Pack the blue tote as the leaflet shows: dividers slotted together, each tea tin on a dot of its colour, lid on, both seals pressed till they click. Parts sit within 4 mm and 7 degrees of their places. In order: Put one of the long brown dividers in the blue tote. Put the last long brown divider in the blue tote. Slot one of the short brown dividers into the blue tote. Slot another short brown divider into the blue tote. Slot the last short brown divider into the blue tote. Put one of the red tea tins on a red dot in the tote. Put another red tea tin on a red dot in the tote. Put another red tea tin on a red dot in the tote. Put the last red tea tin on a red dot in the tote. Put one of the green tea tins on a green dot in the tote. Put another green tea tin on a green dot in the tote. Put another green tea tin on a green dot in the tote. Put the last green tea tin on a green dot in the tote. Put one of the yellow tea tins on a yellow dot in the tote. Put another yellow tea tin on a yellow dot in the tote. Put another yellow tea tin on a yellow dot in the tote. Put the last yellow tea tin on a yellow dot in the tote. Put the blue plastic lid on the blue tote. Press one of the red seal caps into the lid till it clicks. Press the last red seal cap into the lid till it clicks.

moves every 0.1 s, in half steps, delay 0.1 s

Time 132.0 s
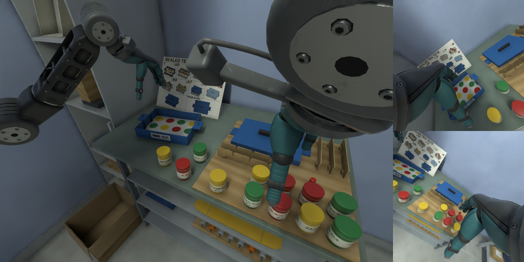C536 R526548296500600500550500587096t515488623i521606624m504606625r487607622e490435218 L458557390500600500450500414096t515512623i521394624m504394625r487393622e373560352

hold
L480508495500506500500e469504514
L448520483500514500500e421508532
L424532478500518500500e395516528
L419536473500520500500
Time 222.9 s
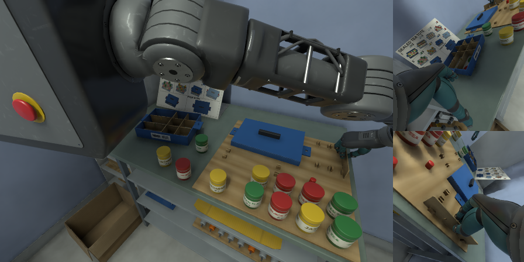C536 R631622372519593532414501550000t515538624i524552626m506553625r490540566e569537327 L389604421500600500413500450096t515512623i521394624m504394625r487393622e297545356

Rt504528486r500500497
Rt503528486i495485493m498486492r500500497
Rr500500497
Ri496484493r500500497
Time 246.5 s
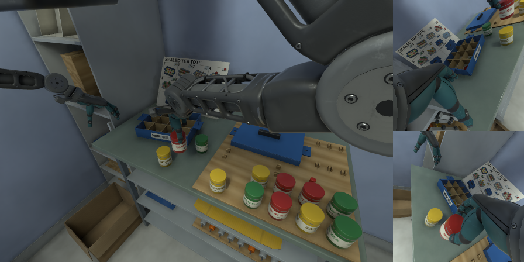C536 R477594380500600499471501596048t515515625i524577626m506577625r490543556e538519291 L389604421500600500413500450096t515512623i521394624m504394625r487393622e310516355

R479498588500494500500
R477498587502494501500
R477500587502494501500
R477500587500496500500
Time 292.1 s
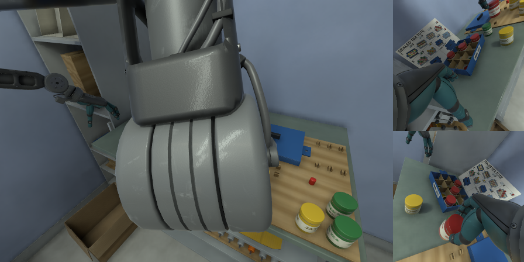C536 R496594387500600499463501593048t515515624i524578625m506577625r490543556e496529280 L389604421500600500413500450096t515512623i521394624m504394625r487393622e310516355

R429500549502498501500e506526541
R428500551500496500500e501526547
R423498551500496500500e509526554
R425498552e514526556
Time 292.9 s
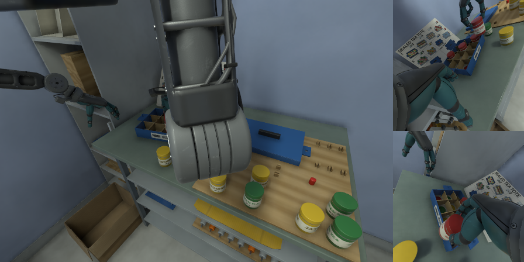C536 R463594410501600500459500591048t515515624i524578625m506577625r490543556e499540304 L389604421500600500413500450096t515512623i521394624m504394625r487393622e310516355

R425498552e520516586
R428500551500496500500e522512591
R428498551e518504594
R427498549e509500594
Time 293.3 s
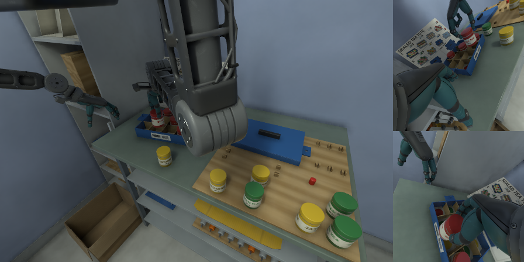C536 R448594421501600500457501590048t515515624i524578625m506577625r490543556e503543323 L389604421500600500413500450096t515512623i521394624m504394625r487393622e310516355

R429500549501498503500e494498589
R436506544501496503500
R446512536
R464520522500498500500
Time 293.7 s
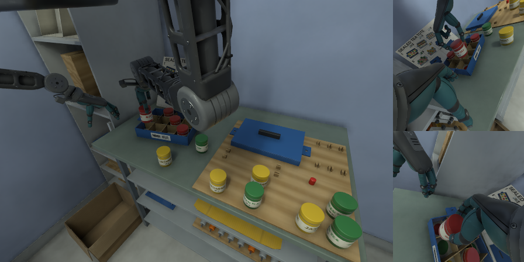C536 R433595431500600500456500590048t515515624i524578625m506577625r490543556e498542338 L389604421500600500413500450096t515512623i521394624m504394625r487393622e310516355

R486524511
R501520503
hold
R500502500
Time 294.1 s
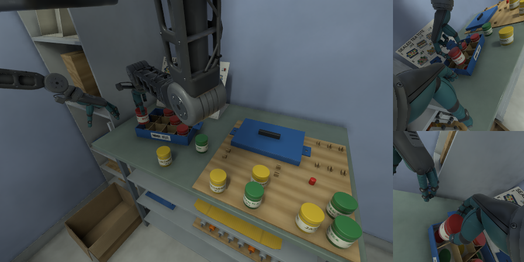C536 R430599433500600500455500589048t515515624i524578625m506577625r490543556e496542339 L389604421500600500413500450096t515512623i521394624m504394625r487393622e310516355

R500500500
R500500500
R500504500
R500510500501500498500
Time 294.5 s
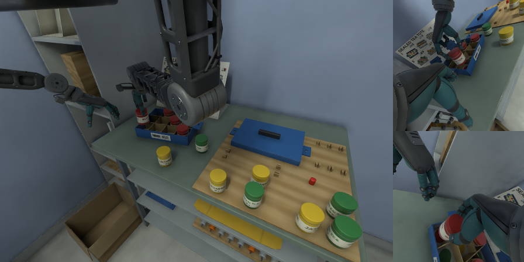C536 R430599433500600500455500589048t515515624i524578625m506577625r490543556e496542339 L389604421500600500413500450096t515512623i521394624m504394625r487393622e310516355

R500514500
R500516500501500498500
R500520500
R500528500
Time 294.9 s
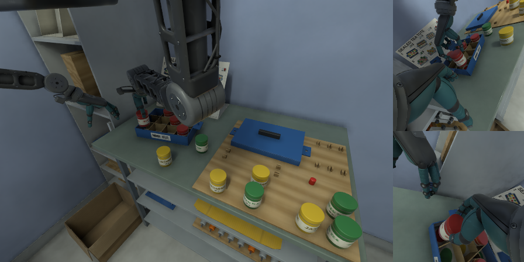C536 R430603433502600500455500589048t515515624i524578625m506577625r490543556e495542339 L389604421500600500413500450096t515512623i521394624m504394625r487393622e310516355

R500532500
R501532498
R500530500
R498528499
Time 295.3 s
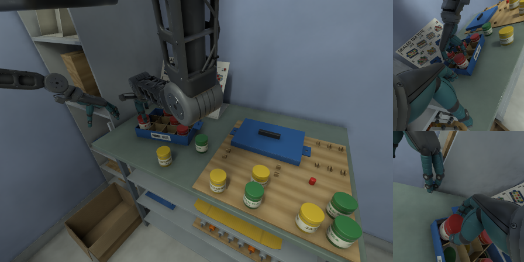C536 R430610433501600500455500589048t515515624i524578625m506577625r490543556e494542340 L389604421500600500413500450096t515512623i521394624m504394625r487393622e310516355

R500522500
R500518500
R500516500
R500512500
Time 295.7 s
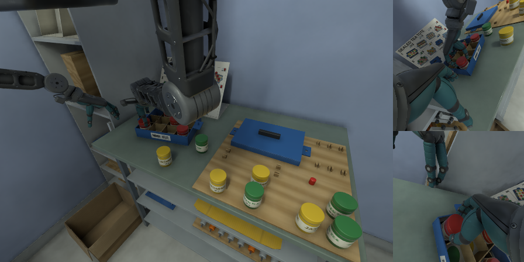C536 R430614433501600500455500589048t515515624i524578625m506577625r490543556e493542341 L389604421500600500413500450096t515512623i521394624m504394625r487393622e310516355

hold
hold
R500502500
hold
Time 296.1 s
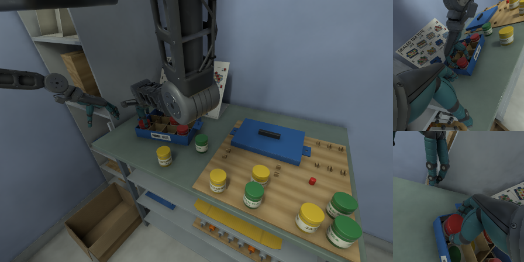C536 R430615433501600500455500589048t515515624i524577625m506577625r490543556e492542341 L389604421500600500413500450096t515512623i521394624m504394625r487393622e310516355

hold
Rt501508499i500496500m500496499
Rt499500500i500500501m500499500
Rt500498500i500502500m500502500
Rt500496500i500504500m500504500
Rt500492500i500509499m500511500r500499502
Ri500508500r500499505
Rt500496500m500506500r500499506
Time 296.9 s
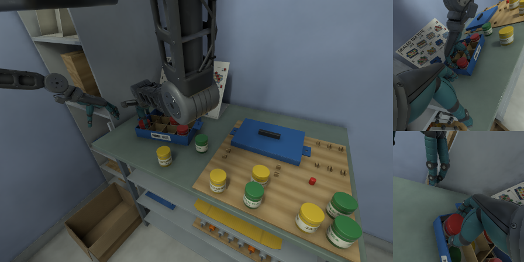C536 R430615433501600500455500589065t515507624i524586625m506586626r490542558e492542341 L389604421500600500413500450096t515512623i521394624m504394625r487393622e310516355

Rr500499505
Rr500499505
Rr500499504
hold
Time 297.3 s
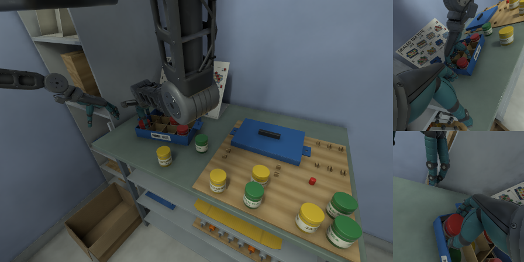C536 R430615433501600500455500589067t515506624i524588625m506588625r490541564e492542341 L389604421500600500413500450096t515512623i521394624m504394625r487393622e310516355

hold
R500486500r500500501
R500470500
R503456499
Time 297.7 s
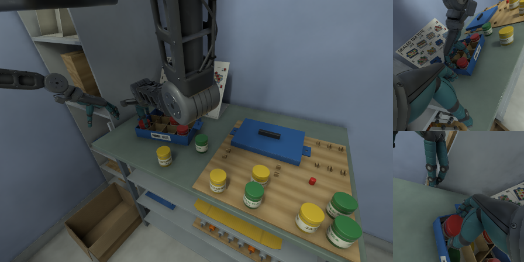C536 R430613433501600500455500589067t515506624i524588625m506588625r490540566e493542341 L389604421500600500413500450096t515512623i521394624m504394625r487393622e310516355

R508448497
R532458485500504500500
R560476469500506500500e554500460
R581492458500506500500
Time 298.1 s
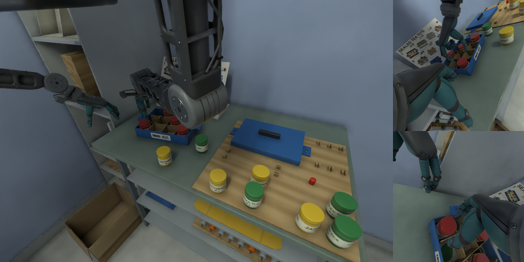C536 R437604429501600501457500590067t515506624i524588625m506588625r490540566e500542335 L389604421500600500413500450096t515512623i521394624m504394625r487393622e310515355

R589498455500506500500t500499500i500501500m500501500
R589502455500508500500
R589504455499508502500
R588502457499508502500
